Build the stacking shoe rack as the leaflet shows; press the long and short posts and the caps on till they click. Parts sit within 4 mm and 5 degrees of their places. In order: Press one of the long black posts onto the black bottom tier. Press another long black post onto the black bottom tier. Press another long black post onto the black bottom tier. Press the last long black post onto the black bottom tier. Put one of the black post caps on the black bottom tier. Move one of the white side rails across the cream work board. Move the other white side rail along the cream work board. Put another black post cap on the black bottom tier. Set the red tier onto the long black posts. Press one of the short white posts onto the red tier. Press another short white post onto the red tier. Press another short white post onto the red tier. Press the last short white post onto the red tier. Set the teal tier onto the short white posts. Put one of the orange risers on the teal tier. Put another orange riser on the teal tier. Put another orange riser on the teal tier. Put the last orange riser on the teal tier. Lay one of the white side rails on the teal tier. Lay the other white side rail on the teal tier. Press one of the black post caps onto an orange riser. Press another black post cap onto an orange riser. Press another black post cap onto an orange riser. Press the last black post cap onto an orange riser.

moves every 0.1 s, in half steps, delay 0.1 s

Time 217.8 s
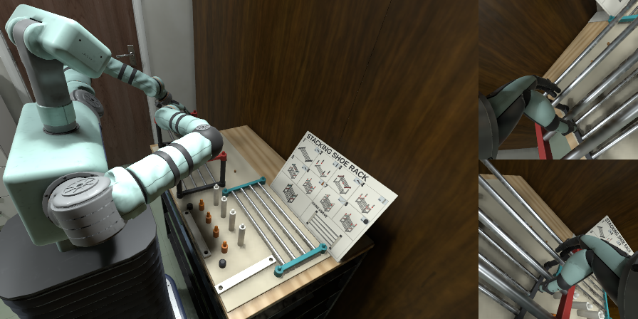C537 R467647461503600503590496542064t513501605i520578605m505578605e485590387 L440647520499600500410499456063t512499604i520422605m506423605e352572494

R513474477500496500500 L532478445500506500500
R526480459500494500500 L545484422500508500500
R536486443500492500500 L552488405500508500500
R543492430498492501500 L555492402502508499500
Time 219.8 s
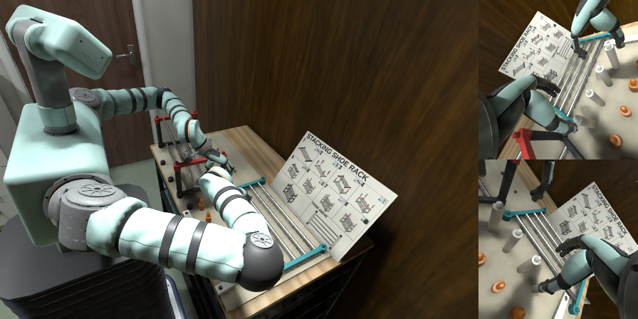C537 R511658391501600504574496567064t513501605i520578605m505578605e513596304 L496653422499600501400499495063t512499604i520422605m506423605e432609485

R523510461500496500500 L526540450499510498500
R515508476 L514532475499506498500
R507504487 L503522494499504498500
R500500496 L496510502
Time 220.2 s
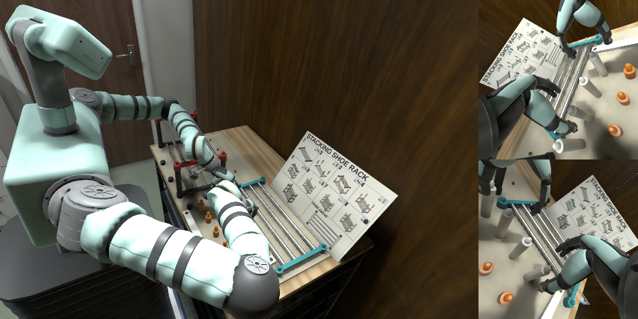C537 R516661385501600504573496568064t513501605i520578605m505578605e510596297 L500661415499600502400499501063t512499604i520422605m506423605e436614479

L496502502
hold
hold
hold
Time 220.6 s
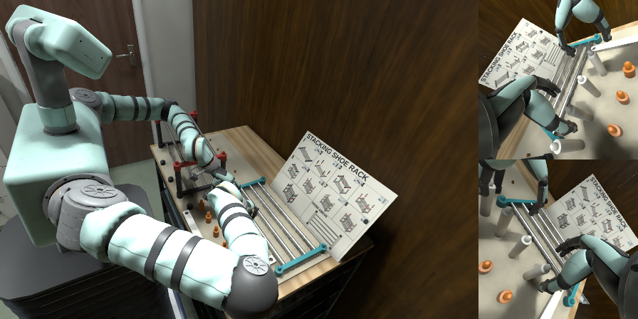C537 R515661385501600504573496568064t513501605i520578605m505578605e510596297 L500661415500600501400500501063t512499604i520422605m506423605e436615479

R498496501500498500500
L497496504
L496496505
hold
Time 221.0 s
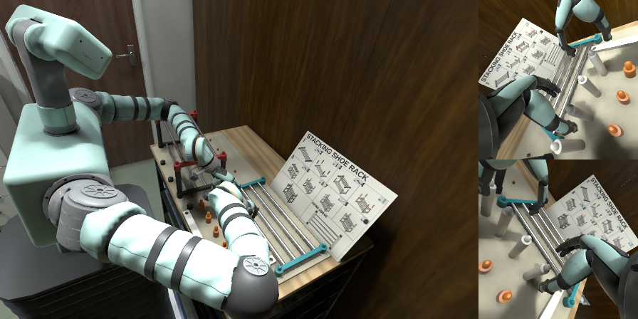C537 R516661385501600504572496569064t513501605i520578605m505578605e510596297 L500661415500600501400500501063t512499604i520422605m506423605e436615480

R497498499 L496498502
hold
hold
R497512504 L497514499
R497530504499502498500 L497532499
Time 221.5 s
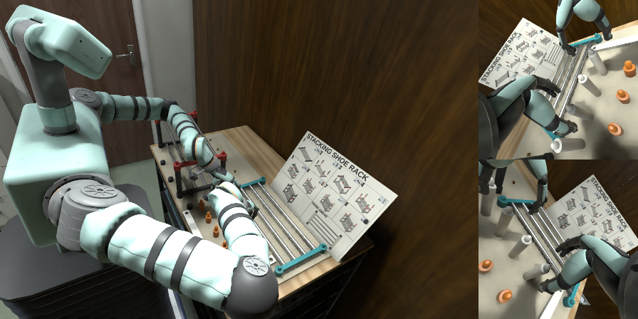C537 R516662385501600504572497569064t513501605i520578605m505578605e510597297 L500663415500600501400500501063t512499604i520422605m506423605e435616480

R496546502 L497550499
R496554500 L497558499
R497550499 L497552499
R500536500 L496534497
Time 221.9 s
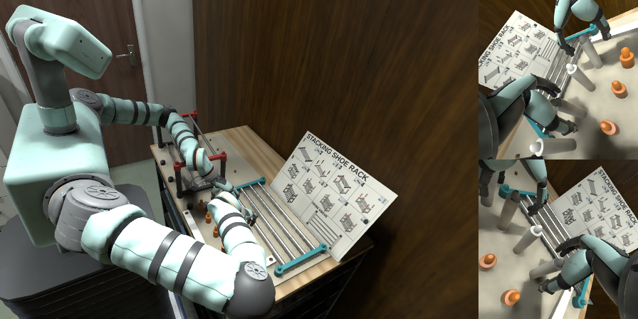C537 R516673385501600504573496568064t513501605i520578605m505578605e510605299 L500675415500600501400500501063t512499604i520422605m506423605e433623478

R498518501 L496516497
hold
L498498501500498500500
hold
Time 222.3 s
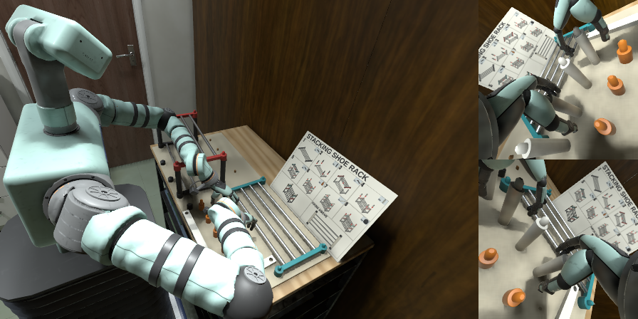C537 R516676385501600504573496568064t513501605i520578605m505578605e510607299 L500677415500600501400500501063t512499604i520422605m506423605e433625477

L498498501500500500500
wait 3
R496496502
R496496505
hold
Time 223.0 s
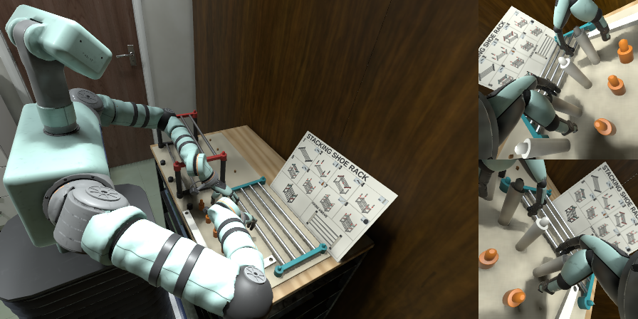C537 R515676385501600504573496568064t513501605i520578605m505578605e510607299 L500677415499600501400499501063t512499604i520422605m506423605e433625477

hold
hold
R498502496501498502500t500505500i500495500m500494500 L498496501t500493500i500507500m500506500
R496504493t500511500i500489500m500489500 Lt500487500i500513500m500512500
Rt500511500i500488500m500488500 Lt500486500i500513500m500512500
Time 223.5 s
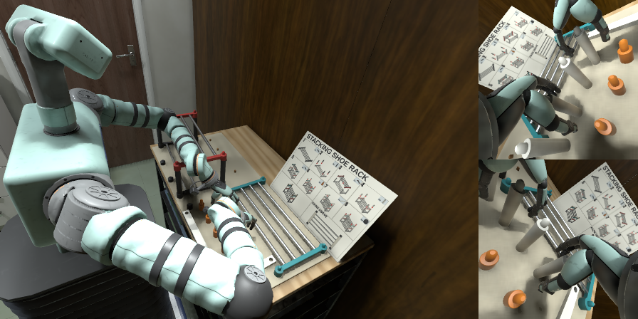C537 R515677385501600504572497569059t513503605i520575605m505575605e510607299 L500677415499600501400499501057t512496604i520426605m505426605e433625477

R497498499t500511500i500488500m500488500 Lt500488500i500513500m500512500
Rt500510500i500488500m500488500 Lt500490500i500512500m500512500
Rt500510500i500488500m500488500 Lt500491500i500511500m500511500
Rt500510500i500487500m500488500 Lt500491500i500511500m500511500
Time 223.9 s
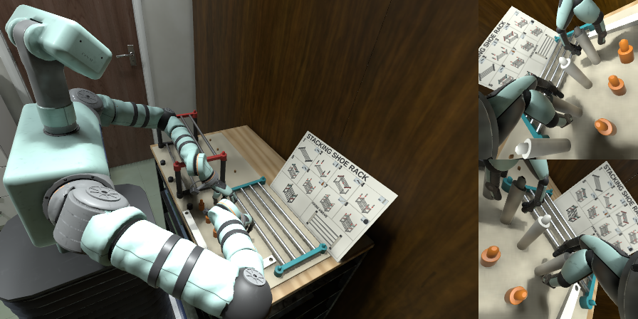C537 R515677385501600504572497569031t513516605i520560606m505559605e510607298 L500677415499600501400499501027t512481604i520442605m505441605e433625477

Rt500511500i500494500m500495500 Lt500491500i500504500m500505500
Rt500510500i500495500m500495500 Lt500497500i500503500m500505500
Rt500506498i499496498m500497498 L498496501t501494498i499503499m500503499
R498492501t501513495i498491497m499492496 L498486501t502486495i499508497m499507496
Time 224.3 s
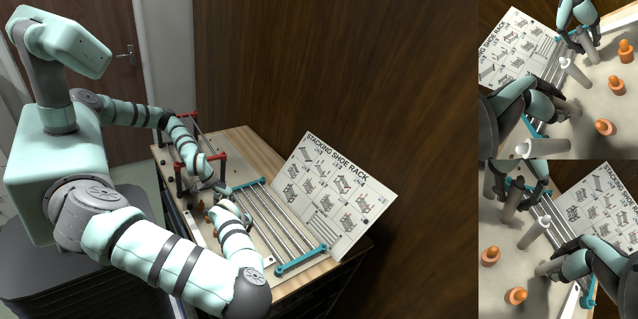C537 R515677385501600504572497569016t513524606i521553606m505553606e510607299 L500677415499600501400499501017t512477605i520448606m506447606e433625477

R498488501t502520491i497488495m499489494 L496472502t503478492i498511496m499510495
R498478501t502521492i498489496e504482503 L497448504
R496468502t502522492i498487496m500488496e505476504 L497426506t502478492i498511496m500511496
R497462508 L495410516
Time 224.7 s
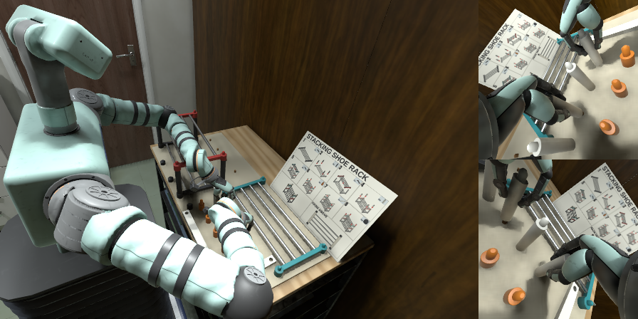C537 R515674385501600504572497569014t513524604i520551605m505551605e510604299 L500669416500600501400500501014t513475604i520449605m505448605e434619479

R499460516 L492402524e500432527
R501458529 L488404538500500500500e487428536
R501456540502500499500 L484408551
R498456548 L480418565500500500500
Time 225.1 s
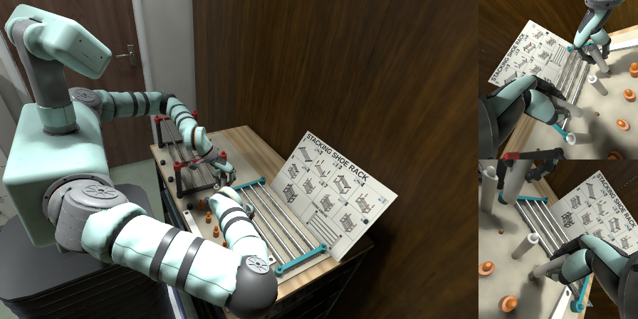C537 R516666389501600505572496569014t513524604i520550606m505551606e512600303 L499649422500600501400500501014t513475604i520449605m506448605e431604487

R498456553 L479430576
R497458556 L477442586500500500500
R496458556 L477452591
R493458556 L476462596500500500500
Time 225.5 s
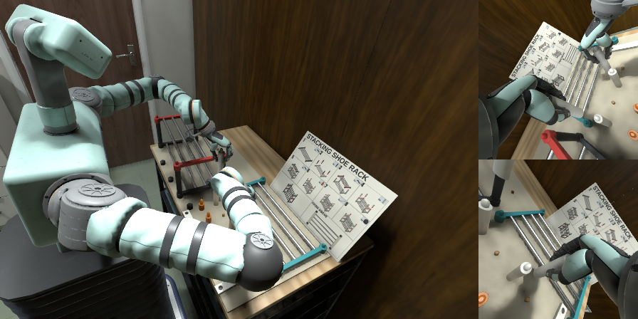C537 R516657401501600505572496569014t513524604i520549606m505551606e515597314 L494635439501600501400501501014t513475604i520449605m506448605e417595497

R490460555501500497500 L475470599
R488458554 L475478599
R484458551 L473486600
R481460550 L475488599
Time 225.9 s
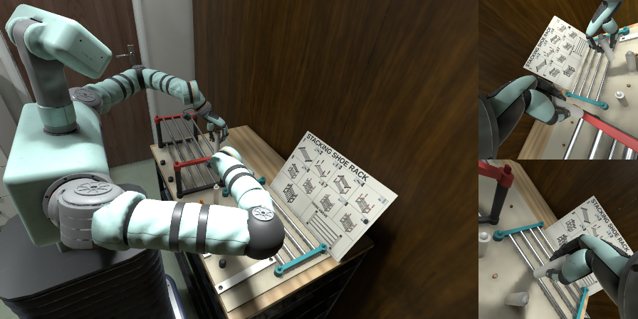C537 R514648413502600505572495569014t513524604i520549606m505551606e516593326 L489630461501600501400501501014t513475604i520449605m506448605e399591503

R479462551 L478486600
R477464550 L476490601
R475466551502500499500i498489496m499488494e492476558 L476494601
R476466553 L476496601
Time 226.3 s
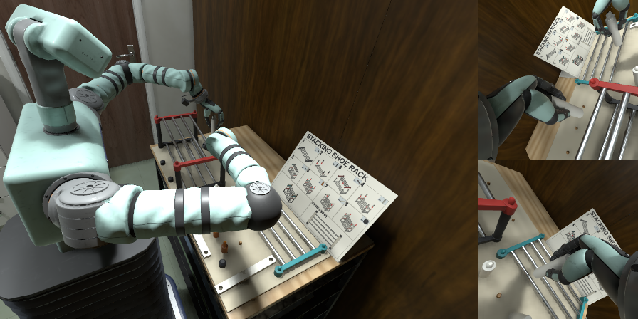C537 R509641425502600505572495569014t513524604i520549606m505551606e515588338 L484628484501600501400501501014t513475604i520449605m506448605e385589505

R476468553 L473496600502500499500
R476468553 L469496595t501479492m499512494
R475468551502500499500 L462496592
R475468551 L460494591
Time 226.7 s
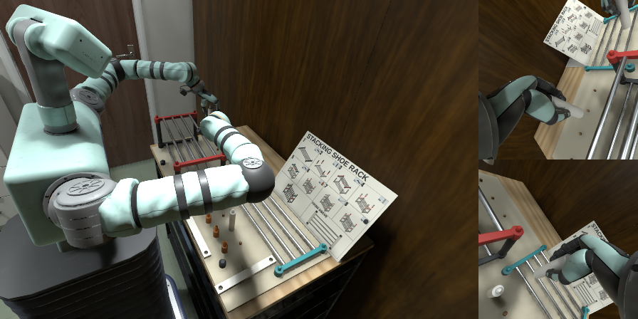C537 R504634438502600505572495569014t513524604i520549606m505551606e511584351 L477628506501600501400501501014t513475604i520449605m506448605e377588504

R475470551 L457494590
R475474551 L452492590
R476476549 L450492589502500499500
R478482541502500499500 L448494586
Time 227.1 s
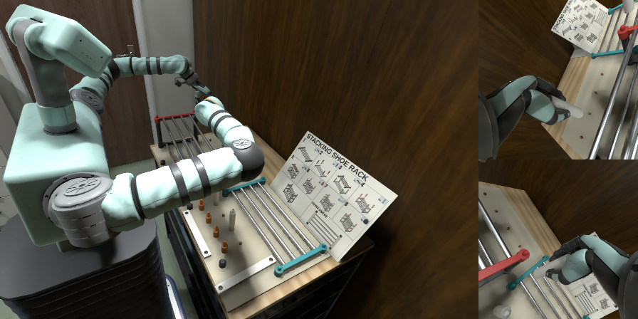C537 R499629450502600505572495569014t513524604i520549606m505551606e506581362 L467627527502600501400502501014t512475604i520449605m506448605e372588504

R482486534 L447496580
R487490527 L456498566500498500500
R490494519502500499500 L465502550
R492500511 L477506530
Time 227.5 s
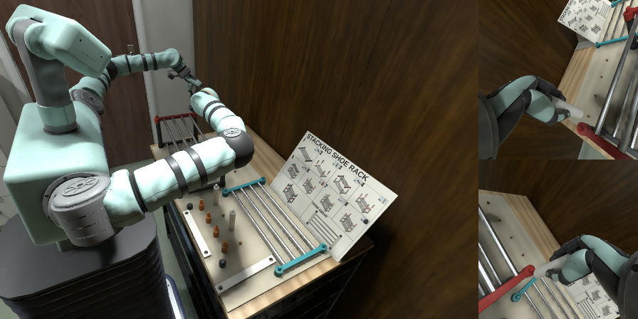C537 R495627458503600506573494569014t513524604i520549606m505551606e502581369 L457627544503600500400503501014t512475604i520449605m506448605e371589503

R496502505 L487508514
L493504504
hold
hold
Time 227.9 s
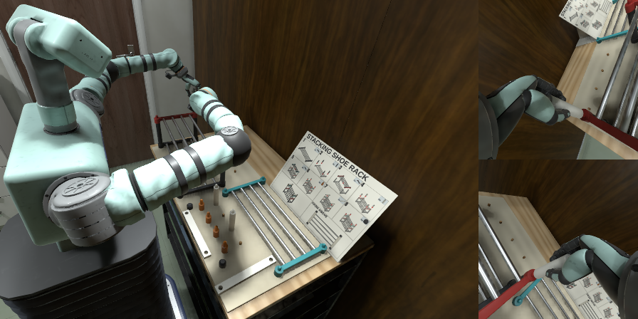C537 R495627459503600506573494569014t513524604i520549606m505551606e501581370 L454629547502600501400502500014t512475604i520449605m506448605e371590504

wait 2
R500498496 L499496494
R501498493 L500496491
L501494493
hold
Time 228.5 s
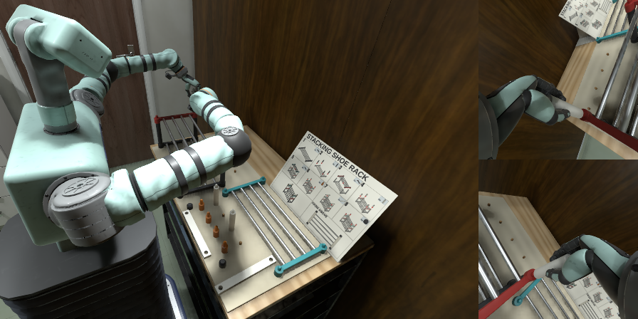C537 R495628459503600506573494569014t513524604i520549606m505551606e502581369 L454629547502600501400502500014t512475604i520449605m506448605e371590503

hold
Ri498490496m500487493
R497498499 L498496496502502499500
R497502504501500497500 L499498494504502498500
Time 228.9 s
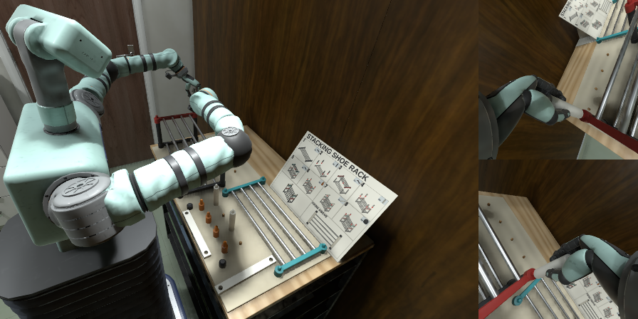C537 R495628459503600506573494569014t513524604i521549605m506551605e501581369 L455629547502600501400502501014t512475604i520449605m506448605e371590503

R498504505 L499498494506500499500
R498504501
R499504498 L500500496
R500510496 L500506496
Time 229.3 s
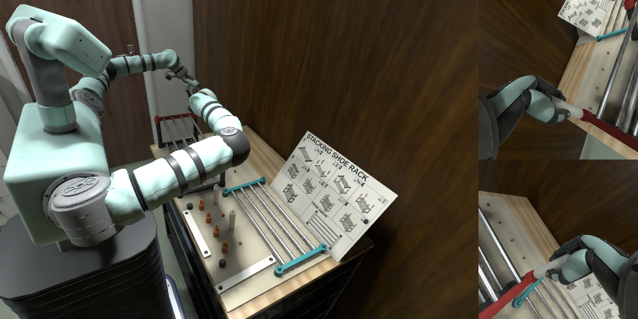C537 R494629460504600506572493569014t513523604i521549605m506551605e501583371 L455629546503600504400503501014t512475604i520449605m506448605e370589503

R500516496 L498512496
R501516497 L496516497
R499516498 L498516496
R498518496 L498518496
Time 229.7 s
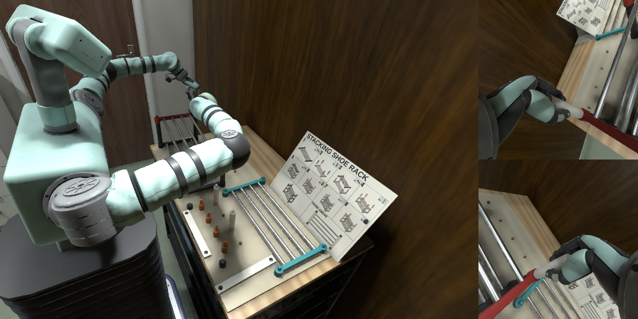C537 R495633460504600506573493568014t513523604i521549605m506551605e501585371 L454633546503600504400503501014t512475604i520449605m506448605e369591503

R498516496 L498516496
hold
hold
R499504498t502519494i498492497m498489495 L500504500t502482494i499508497m499511495
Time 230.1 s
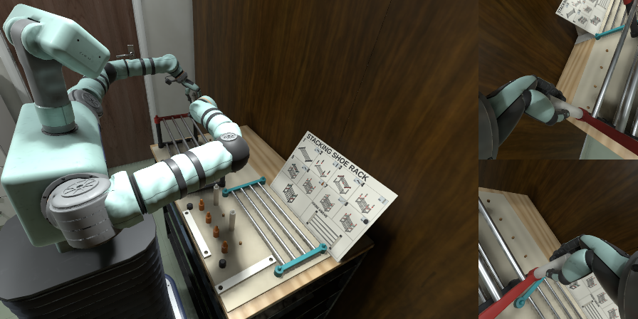C537 R495634460504600507573492568014t513524604i521549605m506551605e501586371 L454634546503600504400503501014t511475604i519449605m505448605e370591503

R499500498t501508498i499497499m499495498 L499496498t501492498i500503499m500505498
R499498498t500499500i500501500m501500500 Lt499500500i500499500m500499500
Rt500499500m501501500 Lt500501500
Rt500499500i500502500m501502500 L498496496t500501500i499498500m500498500
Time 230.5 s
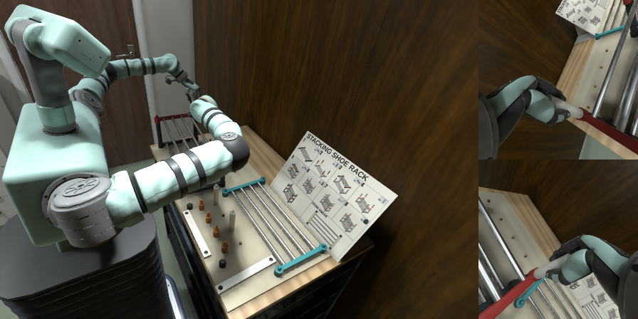C537 R495634460504600506572493568016t513522604i521550605m506552605e501586371 L454634546503600504400503501016t512477604i520448605m505447605e369591503

Rt500499500i500502500m500502500 L498494496t500502500i500498500m500498500
R497492499t500496500i500505500m500505500 L498484496t500504500i500495500m500495500
R497486499t500490500i500513500m500512500 L498470496t500510500i500489500m500490500
R498476496t500490500i499514500m499512500 L499450494t501509500i500489500m500490500
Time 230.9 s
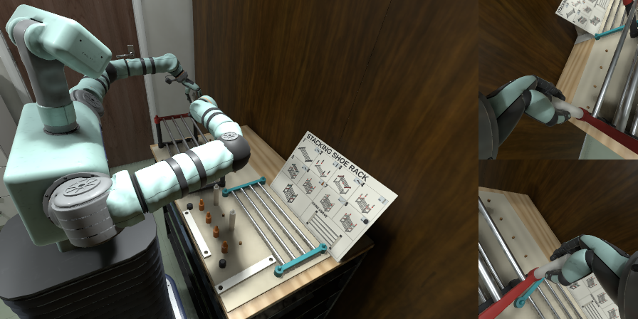C537 R495634460504600506572493568023t512519604i521554605m507556605e501585371 L454632546503600504400503501023t512480604i520444605m505443605e369590503

R497472495t500494500i499510500m499508500 L502436487t501506500
R497474495t500499500 L512438471
R500478496 L522448452
R504488491 L534462431e504478498
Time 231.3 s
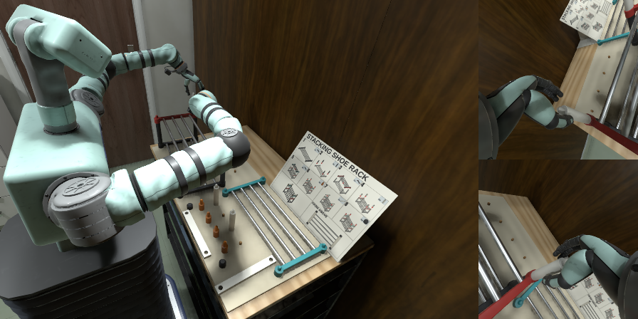C537 R494629460504600507572493569041t512512604i520566606m506566605e501582370 L456620542503600504400503501040t512487604i520435605m505434605e369585503

R510498484 L542476413498500501500
R515504476 L542488404
R519508472 L542498399
R525514462 L539504401
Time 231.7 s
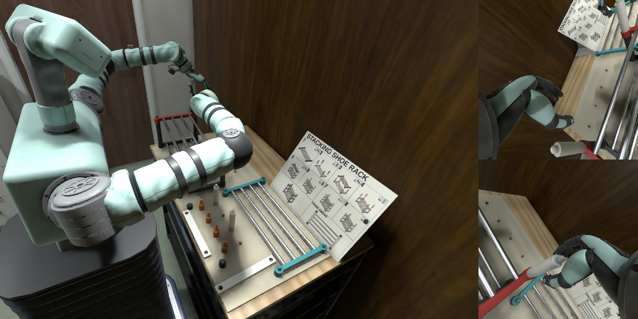C537 R497629457504600507572492568041t512513604i520566606m506566605e504583366 L465617524502600504400502501040t512487604i520435605m505434605e370583503

R529520456498500501500 L534508401
R529522451 L530514397498502501500
R529524447 L522516391
R527526443 L512516392498500501500
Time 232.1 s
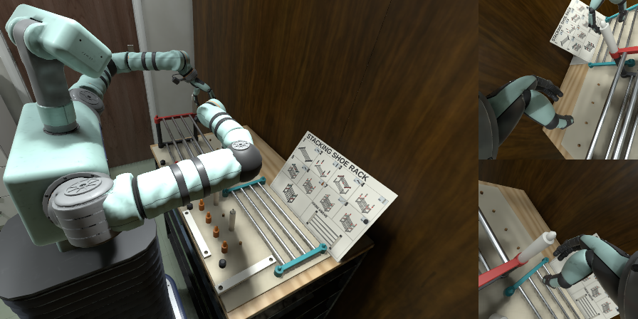C537 R503634447504600506572493569041t512513604i520566606m506566605e509586356 L473620502501600504400501501040t512487604i520435605m505434605e374584503

R523528441 L503518393
R516530440499500503500 L498518393
R510530441 L497516395
R503530440 L504514396
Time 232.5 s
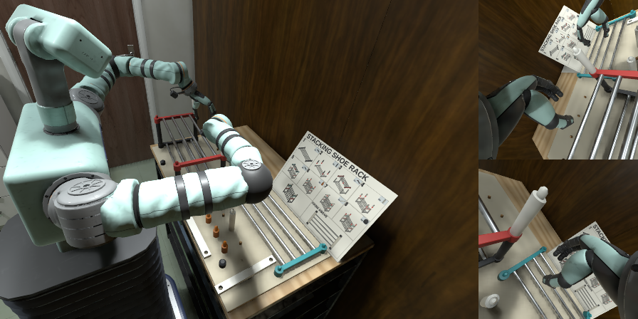C537 R508641435503600506572494569041t512513604i520566606m506566605e514590344 L474624479501600503400501501040t512487604i520435605m505434605e379586504

R494532440 L515516395
R487532441498500501500 L527518396498500501500
R486530442 L535520398
R487528441498500501500 L539530403498500501500
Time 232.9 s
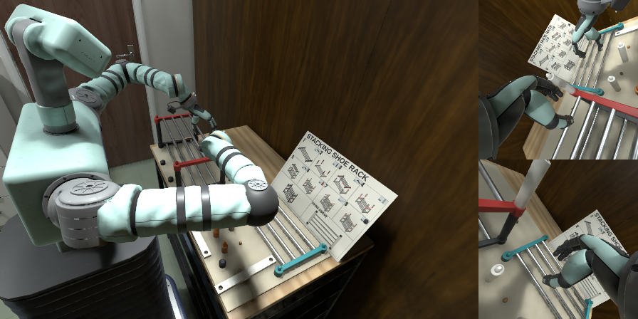C537 R507648422503600506572494569041t512513604i520566606m506566605e516594334 L479629456501600503400501501040t512487604i520435605m505434605e398591503

R489528440 L540540407
R494526440 L538552417
R500524444498500501500 L535564430
R504522451 L528576445
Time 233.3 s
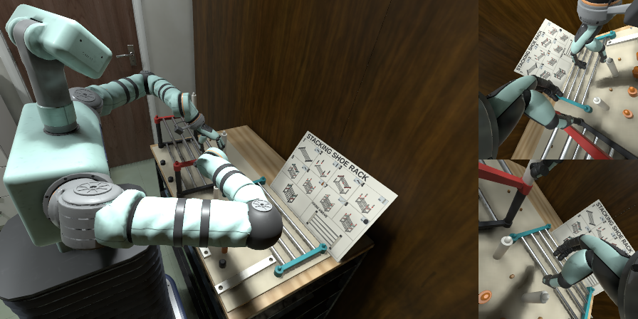C537 R506655409502600505572495569041t512513604i520566606m506566605e516597323 L488639438500600502400500501040t512487604i520435605m505434605e418601496

R503520458499500503500 L518584461497500499500
R502516470 L509578479
R502512478498500501500e498500483 L503564492
R500508487 L499546498500500500500
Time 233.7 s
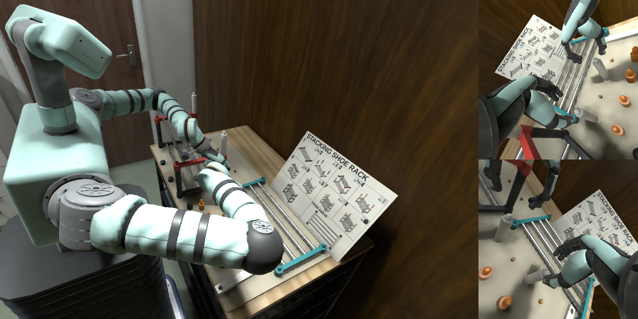C537 R507659401501600505572496569041t512513604i520566606m506566605e515598315 L492656430500600501400500501040t512487604i520435605m505434605e422614491

R499504494 L498528501
R498502496 L498512501
hold
hold
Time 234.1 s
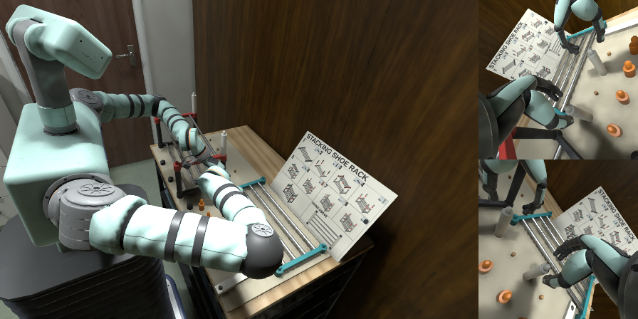C537 R507661400501600504572496569041t512513604i520566606m506566605e515598315 L492662430500600501400500501040t512487604i520435605m505434605e422617490

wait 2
R498496501
R497496504 L496498502
hold
L498498501
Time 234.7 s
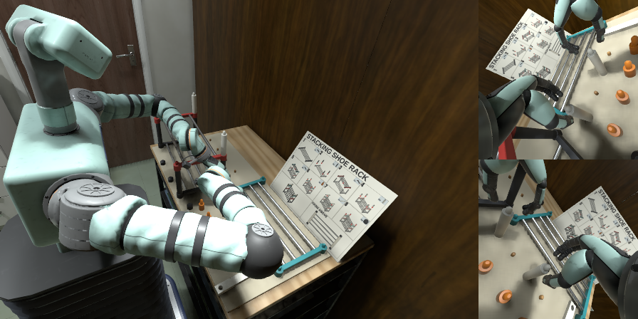C537 R507661400501600504572496569041t512513604i520566606m506566605e515598315 L492662430500600501400500501040t512487604i520435605m505434605e421617491

R497498499
hold
R497500499 L497498499
R499512498 L497506499
R499530498 L496520497
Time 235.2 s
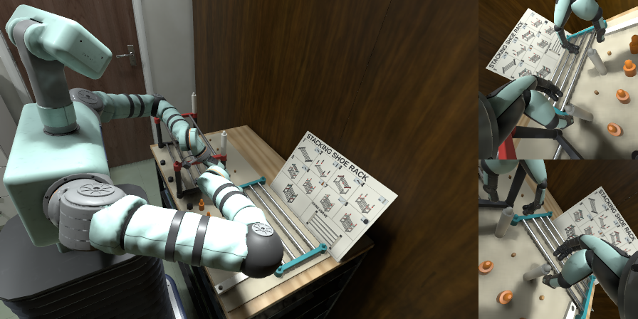C537 R507661400501600504572496569041t512513604i520566606m506566605e515600315 L492663430500600501400500501040t512487604i520435605m505434605e421617491

R499548498 L496540497
R498558496 L498552501
R499550498 L498548501
R497536499 L498534501
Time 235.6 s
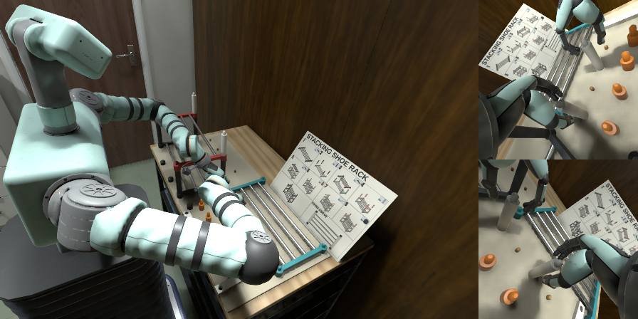C537 R507673400501600504572497569041t512513604i520566606m506566605e514608316 L492672430499600501400499501040t512487604i520435605m505434605e419624489

R497518499 L497516499
L497504499
hold
hold
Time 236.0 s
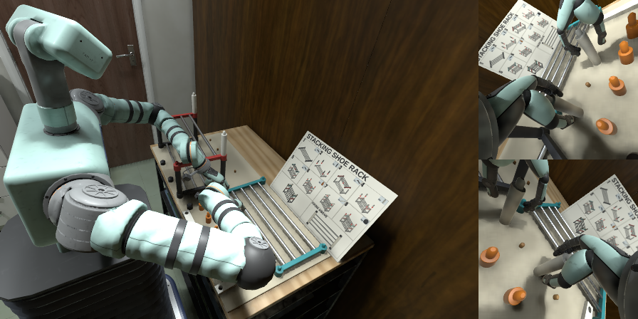C537 R507676400501600504572496569041t512513604i520566606m506566605e514610316 L492676430500600501400500501040t512487604i520435605m505434605e419625488

R498498501t500504500i500497500m500497500 L500502500t500497500i500502500m500503500
R498500501500502500500t500509500i500491500m500491500 L500506500t500491500i500508500m500508500
R498500501t500513500i500488500m500488500 Lt500488500i500512500m500512500
Rt500512500i500487500m500488500 Lt500489500i500511500m500512500
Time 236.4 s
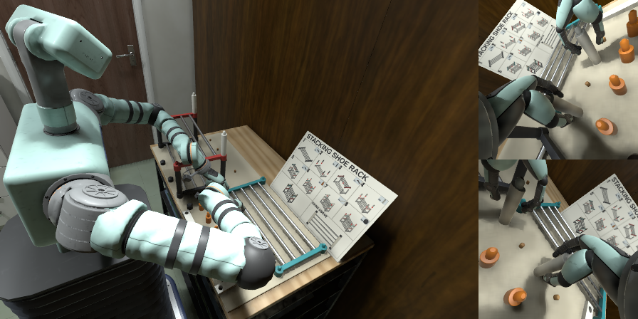C537 R507677400501600504573496568026t512520605i520558606m506559606e513610316 L492677431500600501400500501026t513480604i520441605m505441605e419626488

Rt500510500i500494500m500494500 Lt500490500i500510500m500510500
Rt500499500i500496500m500494500 L499496498t500500501i500503500m500505500
R498494501t501507497i499495498m499496498 L499486498t501497499m500502499
R498488501t502516494i498491497m499492496 L499470498t502487496i499505498m500505497
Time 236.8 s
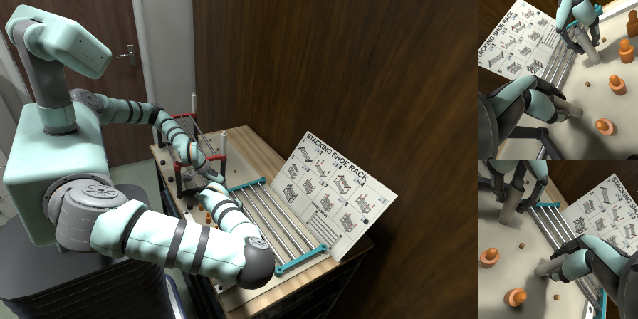C537 R507677400501600504573496568017t512523605i520552606m506552606e514610316 L492676430500600501400500501017t512478605i520447606m505448606e419625488

R497478499t503525491i498489496m499491495e504482503 L496446502t502478492i499508497m499508496e510462511
R497470499t503523491e505476502 L493424504500498500500t502478491i498510496m499509495
R490466503500498500500i498488496m500490496e505480504 L489406506500496500500t502478492i498513496m499511496
R484464508500496500500t502522492e505482509 L488398511500496500500m500511495
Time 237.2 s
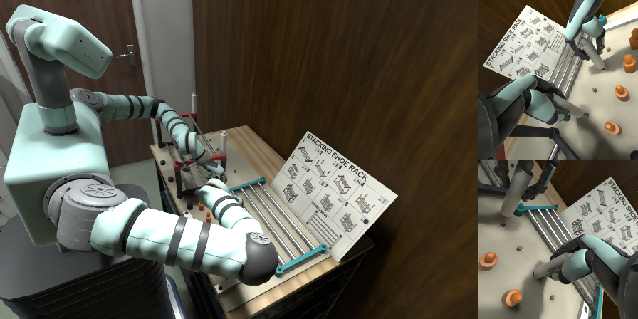C537 R506671401501600504573496569014t513526604i520552606m505552605e514606317 L491661431500600501400500499014t513474604i520447605m505448605e421616491

R476462515502496499500m500489495e504482516 L483394520500496500500
R466460522502496499500 L477396530501496502500
R458458528500494500500 L471406544501496502500
R456458532500494500500 L464418557500496500500
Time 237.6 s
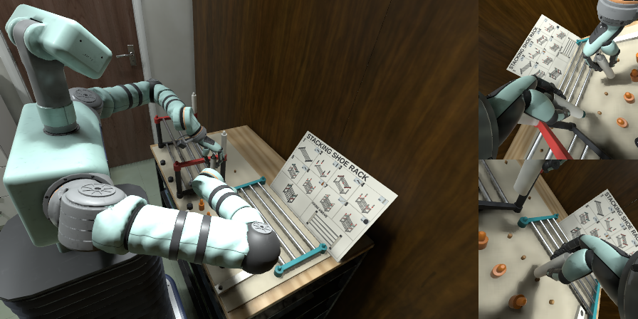C537 R500663405501600505570496571014t513525604i520552606m505552605e515602322 L487640438500600502400500496014t513475604i521447606m505449605e416599497

R456460532500494500500 L456434571
R453460531500494500500 L449448579500498500500
R453460531500496500500 L448460586
R455460530500496500500 L448470590501498502500
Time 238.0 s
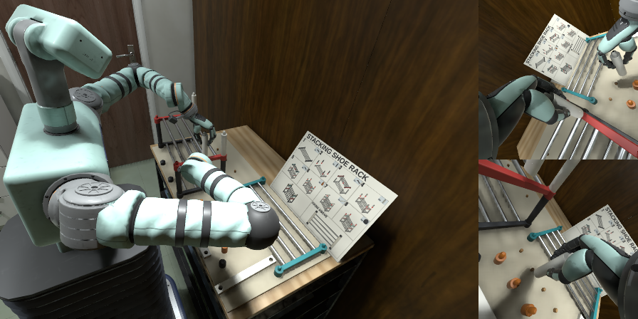C537 R490655412501600505567495574014t513525604i520552606m505552605e515599333 L476628455501600501400501495014t513475604i521447606m505449605e395589504

R454458529500494500500 L445478590501496502500
R454456529500494500500 L440482583500494500500
R456458528502496499500 L432484578500494500500
R455458526502496499500 L427486576500494500500
